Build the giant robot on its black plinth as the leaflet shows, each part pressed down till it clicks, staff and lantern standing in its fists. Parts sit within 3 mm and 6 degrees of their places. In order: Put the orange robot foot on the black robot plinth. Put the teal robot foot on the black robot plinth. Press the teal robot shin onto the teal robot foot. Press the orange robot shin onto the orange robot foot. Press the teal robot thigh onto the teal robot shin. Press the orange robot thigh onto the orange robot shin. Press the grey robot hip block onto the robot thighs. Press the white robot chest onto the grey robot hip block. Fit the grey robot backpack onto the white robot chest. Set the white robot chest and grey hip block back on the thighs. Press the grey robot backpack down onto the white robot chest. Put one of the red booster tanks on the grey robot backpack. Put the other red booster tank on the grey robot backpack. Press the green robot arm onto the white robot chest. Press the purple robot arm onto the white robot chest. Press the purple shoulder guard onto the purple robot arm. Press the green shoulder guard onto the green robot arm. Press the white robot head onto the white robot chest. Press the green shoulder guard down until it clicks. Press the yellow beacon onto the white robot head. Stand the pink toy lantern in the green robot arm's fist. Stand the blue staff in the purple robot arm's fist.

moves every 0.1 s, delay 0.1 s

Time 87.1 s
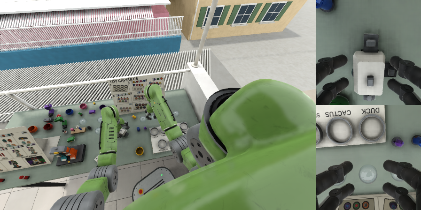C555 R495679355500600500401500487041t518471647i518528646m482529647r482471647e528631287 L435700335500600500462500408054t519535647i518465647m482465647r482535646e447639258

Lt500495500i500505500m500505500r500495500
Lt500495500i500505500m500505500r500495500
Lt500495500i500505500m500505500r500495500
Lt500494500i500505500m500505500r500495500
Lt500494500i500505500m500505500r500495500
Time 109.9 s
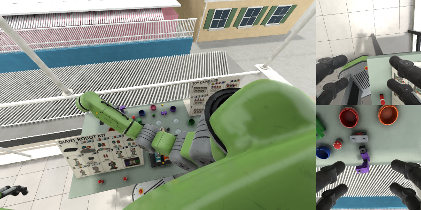C555 R426661351499594535401504488062t518461647i518539647m482539646r482461647e494624297 L354658239501600500494500600057t519536647i518463646m482463647r482536647e428614226

hold
hold
hold
R500499497
hold
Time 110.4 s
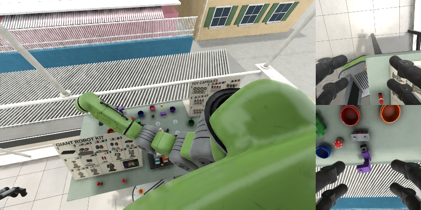C555 R425661350499593536401504488062t518461647i518539647m482539646r482461647e492624295 L353658238501600500494500600057t519536647i518463646m482463647r482536647e426614225

hold
R505505505
R506511507499500501500
R509519512497500501500
R511527518496499501500
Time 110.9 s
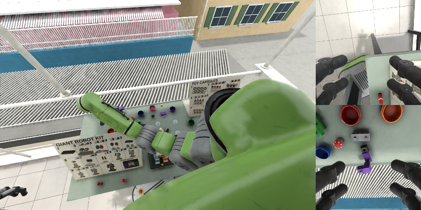C555 R426664352499594534401503488062t518461647i518539647m482539646r482461647e493625296 L353657237501600500494500600057t519536647i518463646m482463647r482536647e425614223

R513532521496499501500
R513532521497499502500
R511525516498500502500
R508516509498500501500
R504506504
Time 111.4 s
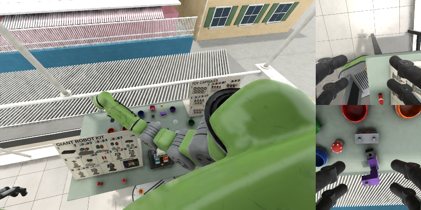C555 R431680361497596528401501487062t518461647i518539647m482539646r482461647e497628300 L353658237501600500494500600057t519536647i518463646m482463647r482536647e426614224

hold
hold
L501499499
hold
hold
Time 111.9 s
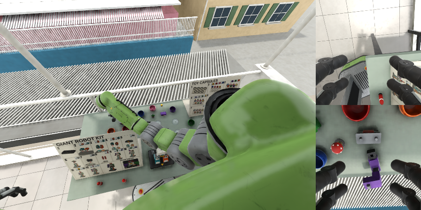C555 R432681362497596527401500487062t518461647i518539647m482539646r482461647e497629301 L353658237501600500494500600057t519536647i518463646m482463647r482536647e426614224

R501500500
R501501500
R500502501
R499505502
R499507503501500499500
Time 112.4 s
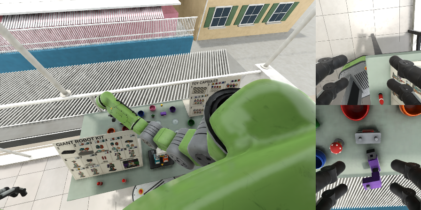C555 R431682363497596527401500487062t518461647i518539647m482539646r482461647e496628301 L353658237501600500494500600057t519536647i518463646m482463647r482536647e426614224

R499507503
R500507501500499500500
R501507500
R503507498500500501500
R504506497
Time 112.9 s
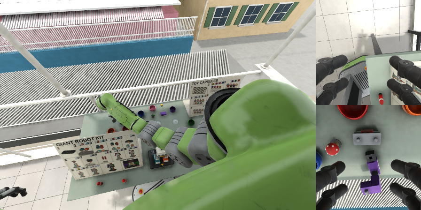C555 R431687363497596528401501486062t518461647i518539647m482539646r482461647e496629301 L353658237501600500494500600057t519536647i518463646m482463647r482536647e426614224

R504504496500500501500
R503502496
R503501498
R502500499
hold
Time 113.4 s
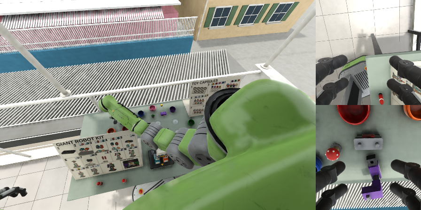C555 R432688362497596528401500486062t518461647i518539647m482539646r482461647e497630300 L353658237501600500494500600057t519536647i518463646m482463647r482536647e426614224

hold
R501495499500501499500
R501490498500502497500
R501487497500502496500
R501489497500502496500
R501493498
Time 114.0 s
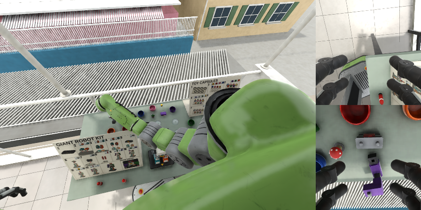C555 R432684361501596528401505489062t518461647i518539647m482539646r482461647e494628301 L353658237501600500494500600057t519536647i518463646m482463647r482536647e426614224

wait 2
L502499500
hold
R501500500
R500501501
R499502502501499499500
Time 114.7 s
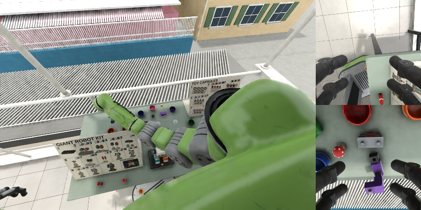C555 R431684361503596528401506489062t518461647i518539647m482539646r482461647e494627301 L353658237501600500494500600057t519536647i518463646m482463647r482536647e426614224

R499504503
R500505502
R501506501
R501505500
R502504498
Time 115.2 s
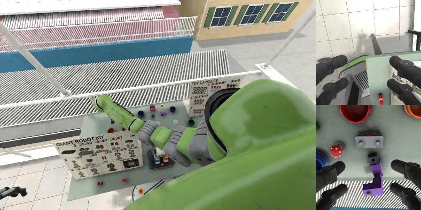C555 R431687362504596528401507489062t518461647i518539647m482539646r482461647e493627302 L353658237501600500494500600057t519536647i518463646m482463647r482536647e426614224

R504503497
R504502497
R504501497
R503501498
hold
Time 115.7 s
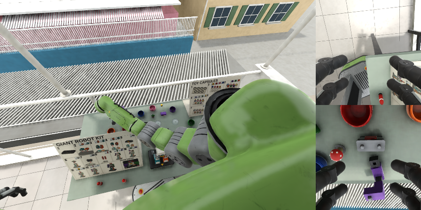C555 R432688361504596528401507488062t518461647i518539647m482539646r482461647e494628300 L353658237501600500494500600057t519536647i518463646m482463647r482536647e426614224

hold
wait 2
R504493503
R507484508
R511473516
R515464524
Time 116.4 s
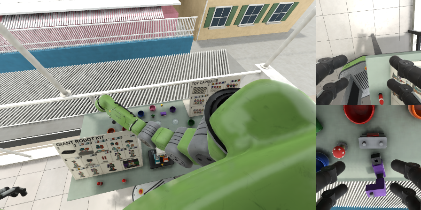C555 R433684364503596529401507488062t518461647i518539647m482539646r482461647e495627302 L353658237501600500494500600057t519536647i518463646m482463647r482536647e426614224

R518456530
R521453533499500500500
R521456532
R519462530
R514473522
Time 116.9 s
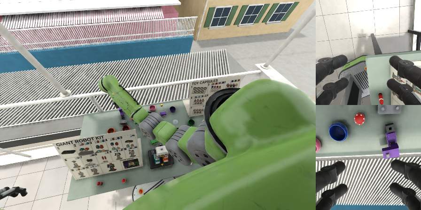C555 R443661380503596528401506488062t518461647i518539647m482539646r482461647e496619312 L353658237501600500494500600057t519536647i518463646m482463647r482536647e426614224

R510483514
R505491506
hold
hold
hold
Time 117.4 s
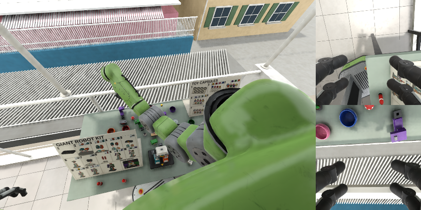C555 R446655385503596528401507488062t518461647i518539647m482539646r482461647e496616314 L353658237501600500494500600057t519536647i518463646m482463647r482536647e426614224

hold
hold
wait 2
B498504500
B493514501
B487527501
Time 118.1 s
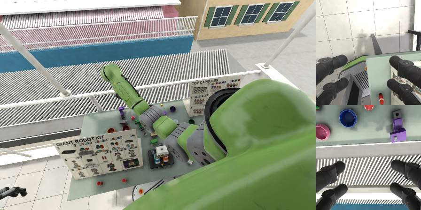C555 R445655384503596527401506488062t518461647i518539647m482539646r482461647e494616312 L352657236501600499494501600057t519536647i518463646m482463647r482536647e425614221

R498497494501500500500 B481538500
B478544500
B479543501
B483536501
B489524501
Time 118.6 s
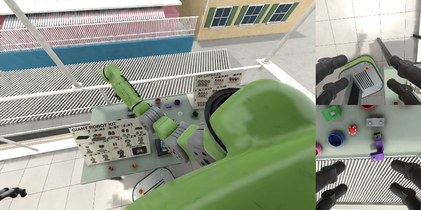C555 R446654386503596529401507488062t518461647i518539647m482539646r482461647e497617317 L353658238502600501494499600057t519536647i518463646m482463647r482536647e428615227

B495509500
hold
hold
hold
hold
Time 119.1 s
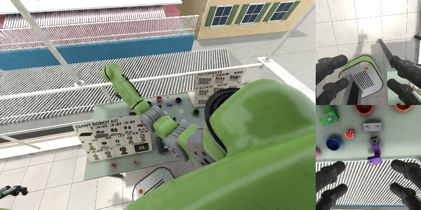C555 R446656385503596527401506488062t518461647i518539647m482539646r482461647e495616313 L353657237501600499494501600057t519536647i518463646m482463647r482536647e425614222

hold
hold
hold
hold
hold
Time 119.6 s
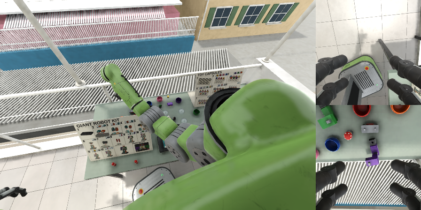C555 R446655386503596528401507488062t518461647i518539647m482539646r482461647e496616315 L353658238501600500494500600057t519536647i518463646m482463647r482536647e426614224

R503506501
R501512498
R501523498 L500500497
R501533499
R502541500
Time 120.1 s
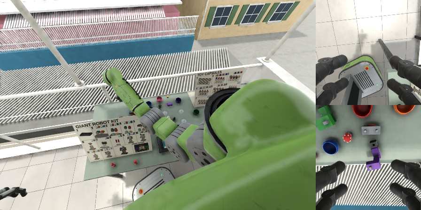C555 R446665385503596528401507488062t518461647i518539647m482539646r482461647e497620313 L353658237501600500494500600057t519536647i518463646m482463647r482536647e426614224

R503544502
R504543502
R504538501
R503528500
R502516499501500501500
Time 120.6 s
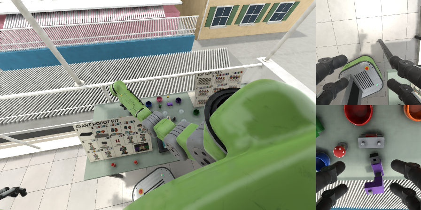C555 R447686386504596528401507488062t518461647i518539647m482539646r482461647e498625312 L353658237501600500494500600057t519536647i518463646m482463647r482536647e426614223

R501507499
hold
hold
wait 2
R501500500
R500500501
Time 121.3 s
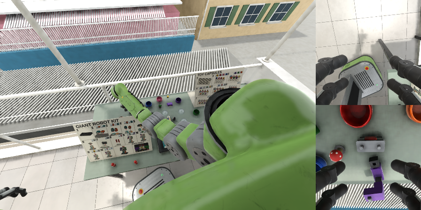C555 R447688386503596528401506488062t518461647i518539647m482539646r482461647e498626312 L353658237501600500494500600057t519536647i518463646m482463647r482536647e426614224

R500500502
R500500502
R500500501
R500499500500500500500
R502499499
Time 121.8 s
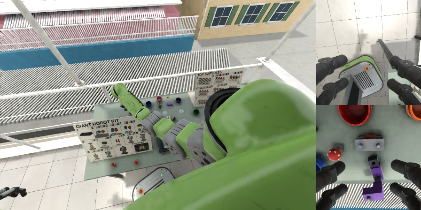C555 R446689387503596528401507489062t518461647i518539647m482539646r482461647e497625313 L353658237501600500494500600057t519536647i518463646m482463647r482536647e426614224

R503498497
R503498497
R502498498
hold
R502500499
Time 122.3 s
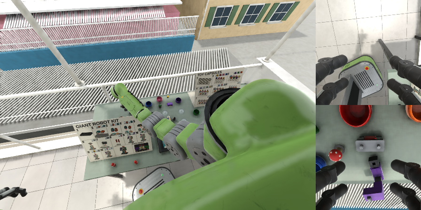C555 R446688386503596528401507488062t518461647i518539647m482539646r482461647e498626312 L353658237501600500494500600057t519536647i518463646m482463647r482536647e426614224

hold
Re497479503
hold
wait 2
R502493496500494500500
R502484493499486500500
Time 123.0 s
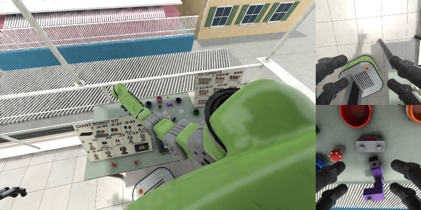C555 R447687385502596528401507485062t518461647i518539647m482539646r482461647e499626311 L353658237501600500494500600057t519536647i518463646m482463647r482536647e426614223

R502473487498475500500
R502464482498465500500
R503458479498457500500
R502454477497452500500
R502454477497450499500
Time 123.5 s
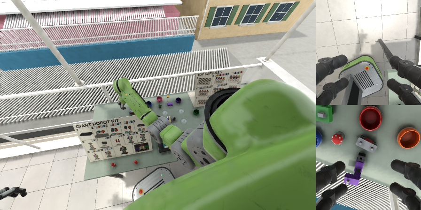C555 R446668376485597521433505426062t518461647i518539647m482539646r482461647e506627307 L353658237501600500494500600057t519536647i518463646m482463647r482536647e425614224

R501456478498451498500
R501461479498454498500
R501466481498459498500
R501475486498470498500
R501484490498481499500
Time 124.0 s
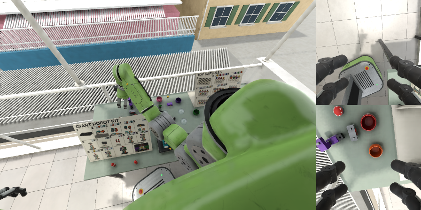C555 R446649365478597504503505400062t518461647i518539647m482539646r482461647e506618308 L353658237501600500494500600057t519536647i518463646m482463647r482536647e425614224

R501492495499490500500
R501497498
hold
hold
hold
B506496500
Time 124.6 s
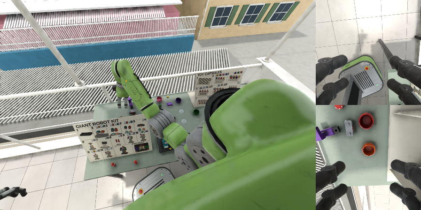C555 R446647364478598501512504401062t518461647i518539647m482539646r482461647e506616308 L353658237501600500494500600057t519536647i518463646m482463647r482536647e425614224

B516489500
B528482500
B537475500
B544471500
B547468500
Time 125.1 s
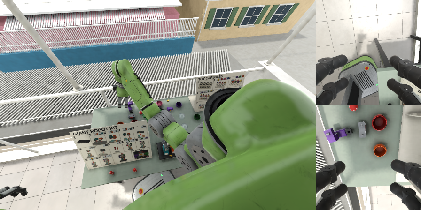C555 R446647365478598501512504401062t518461647i518539647m482539646r482461647e506616308 L353658239501600501494500600057t519536647i518463646m482463647r482536647e426615223

B547469499
B543471499
B537476500
B528481500
B517489500
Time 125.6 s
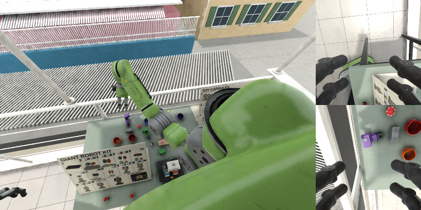C555 R446647362478597500512503401062t518461647i518539647m482539646r482461647e506616306 L353657236501600500494501600057t519536647i518463646m482463647r482536647e426614221

hold
hold
hold
hold
hold
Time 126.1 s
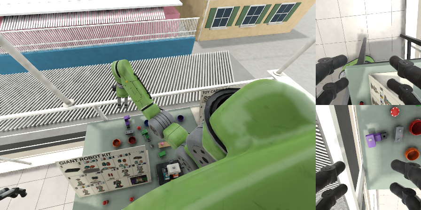C555 R446647364478598501512504401062t518461647i518539647m482539646r482461647e506616310 L353658237501600500494500600057t519536647i518463646m482463647r482536647e426615225

hold
R502501503
hold
R502498497500500500500
hold
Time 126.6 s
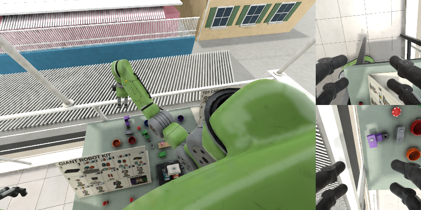C555 R446647363478598501512503401062t518461647i518539647m482539646r482461647e506616308 L353658237501600500494500600057t519536647i518463646m482463647r482536647e426614223

R501500498500498500500
R501504496500492500500
R501508492500482499500
R501516485500469499500
R501525479500458499500
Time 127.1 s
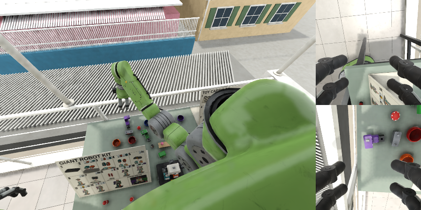C555 R446651360480598495538503408062t518461647i518539647m482539646r482461647e506616307 L353658237501600500494500600057t519536647i518463646m482463647r482536647e425614224

R501535474500450498500
R500542472501447498500
R500548472501447498500
R500551474501451498500
R500549479501459499500
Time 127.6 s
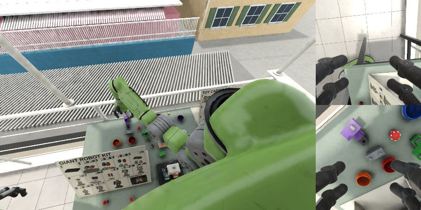C555 R446675345496598483598500478062t518461647i518539647m482539646r482461647e504619303 L353658237501600500494500600057t519536647i518463646m482463647r482536647e425615224

R501544483501468500500
R502532489502479501500
R502519494501489501500
R501508497
hold
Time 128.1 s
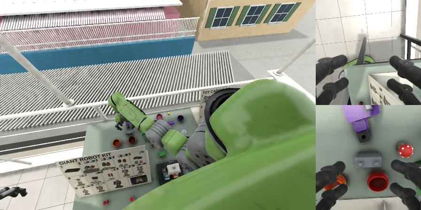C555 R446690340502599484599500514062t518461647i518539647m482539646r482461647e503623300 L353658237501600500494500600057t519536647i518463646m482463647r482536647e426614224

R501499500501500500500
hold
hold
R502499500
hold
R502499501
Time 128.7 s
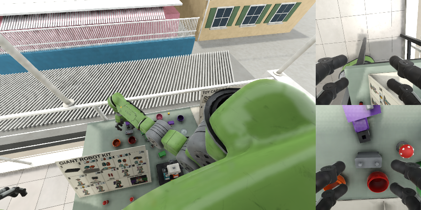C555 R446690340502599485599500514062t518461647i518539647m482539646r482461647e504623300 L353658237501600500494500600057t519536647i518463646m482463647r482536647e426614224

R502499501
R502499500
hold
hold
R501506500
R501514500
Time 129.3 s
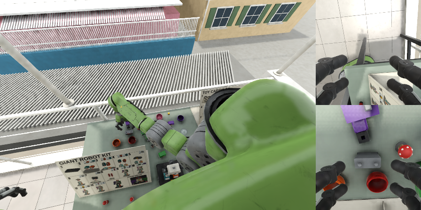C555 R446690340502599485599500514062t518461647i518539647m482539646r482461647e504624300 L353658237501600500494500600057t519536647i518463646m482463647r482536647e426614224

R502524499
R501530499500500501500
R501532499
R501528500
R501520500
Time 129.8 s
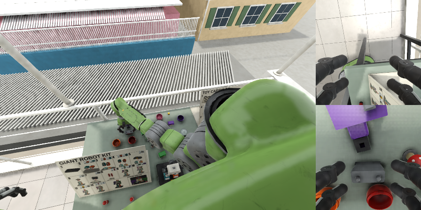C555 R446705340503599484599500514062t518461647i518539647m482539646r482461647e502627301 L353658237501600500494500600057t519536647i518463646m482463647r482536647e426614224

R501511499
R502504499
hold
hold
R501500500
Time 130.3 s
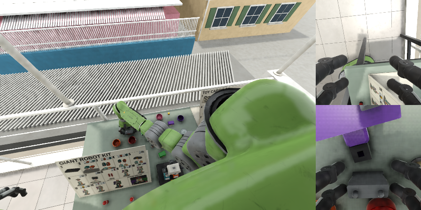C555 R446709340502599484599500514062t518461647i518539647m482539646r482461647e502628301 L353658237501600500494500600057t519536647i518463646m482463647r482536647e426614224

hold
Rt500503500i500497500m500497500r500503500
Rt500508500i500492500m500492500r500508500
Rt500501500i500498500m500498500r500502500
Rt500509498i500487498m500487498r500513498
Rt500518495i500474492m500474493r500526493
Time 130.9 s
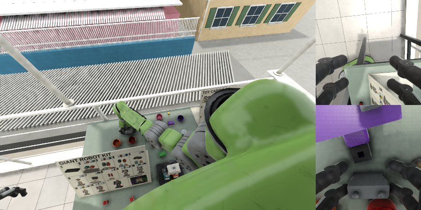C555 R446710340502599484599500514053t518465647i518534647m482535647r482465647e502628301 L353658237501600500494500600057t519536647i518463646m482463647r482536647e426614224

Rt500528491i500462485m500461485r500539485
Rt500522492i500469486m500460484r500540484
Rt500489505i500516507m500495501r500505501
R501498500i500525511m500495501r500505501
R501495500i500524509m500494501r500507501
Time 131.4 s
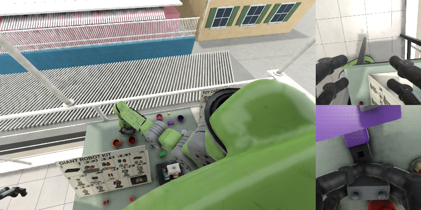C555 R446710340502599484599500514013t518482644i518511642m482533647r482467647e502628301 L353658237501600500494500600057t519536647i518463646m482463647r482536647e426614224

R502489500m500492499
R503479500m500490499r500510499
R504469501m500489498r500511498
R507458504m500488498r500512498
R511450507m500487498r500513498
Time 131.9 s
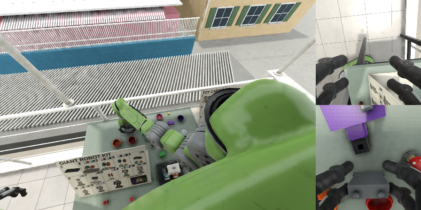C555 R447699341501599485599501513039t518473647i518527646m482533648r482467648e505626300 L353658237501600500494500600057t519536647i518463646m482463647r482536647e426614224

R518448511m500486498r500514497
R525451516m500485497
R534459522r500515496
R542467527m500484496r500516496
R547475530m500483496r500517496
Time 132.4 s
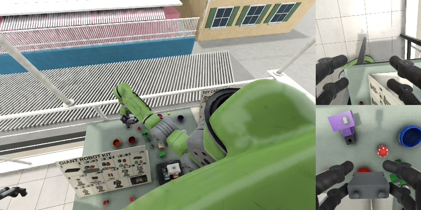C555 R460674349501599485599501513039t518473647i518527647m482533648r482468648e512617302 L353658237501600500494500600057t519536647i518463646m482463647r482536647e425614224

R550480532m500482496r500517496
R548483531m500481495r500518495
R543485528m500480495r500519495
R532489520r500520495
R520493512m500479494r500521494
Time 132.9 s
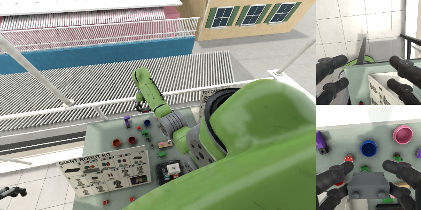C555 R483664365501599484599501513039t518473647i518527647m482532647r482468647e518610307 L352658237501600500494500600057t519536647i518463646m482463647r482536647e425614224

R510496505m500478494r500522494
R504499501m500477494
Rm500477493r500523493
Rm500476493r500524493
Rm500475493r500525493
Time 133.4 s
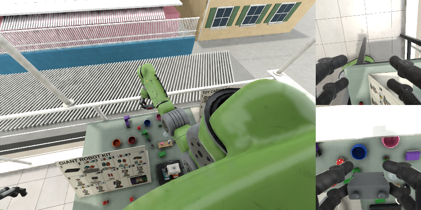C555 R487663367502599484599500514039t518473647i518527647m482532647r482468647e519609308 L353658237501600500494500600057t519536647i518463646m482463647r482536647e425614224

Rm500475492
Rm500474492r500526492
R500500499m500473492r500527492
Rm500473491
Rm500472491r500528491
Rm500471491r500529491
Rm500471490r500530490
Rm500470490
Rr500531490
Rm500469489r500532489 B498499500
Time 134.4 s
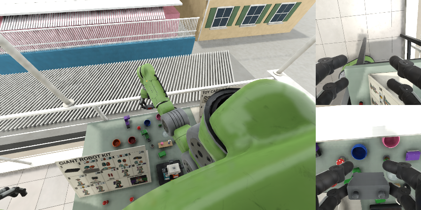C555 R487663367502599484599500514039t518473647i518527647m482531647r482468647e519610308 L353658237501600500494500600057t519536647i518463646m482463647r482536647e425614224

Rm500468489 B496499500
Rr500533489 B495499500
Rm500467488r500534488 B494499500
B493498500
Rm500466488r500535488 B493498500
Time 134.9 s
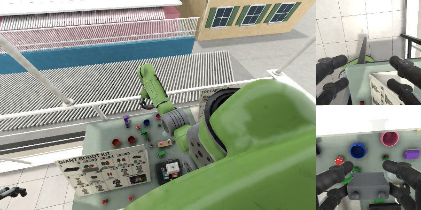C555 R487663367502599484599500514039t518473647i518527647m482531647r482468647e519610307 L353658237501600500494500600057t519536647i518463646m482463647r482536647e426614223

Rm500465487r500536487 B492498500
B491498500
Rm500464487r500537486 B490498500
Rm500464486r500538486 B490498500
Rm500463486r500538485 B490498500
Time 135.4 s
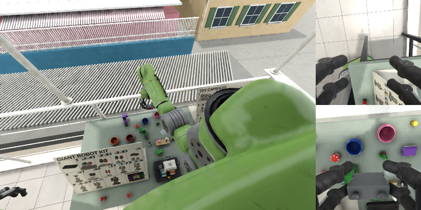C555 R487663367502599484599500514039t518473647i518527647m482531647r482468647e519610307 L353658237501600500494500600057t519536647i518463646m482463647r482536647e426614223

Rr500539485 B490497500
Rm500462485 B490497500
Rr500540484 B490497500
Rm500461485 B490498500
Rm500460484 B490498500
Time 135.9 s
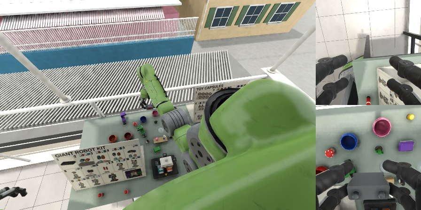C555 R487663367502599484599500514039t518473647i518527647m482531647r482468647e519610307 L352658237501600500494500600057t519536647i518463646m482463647r482536647e426614223

B491498500
B492498500
B493498500
B493498500
B494499500
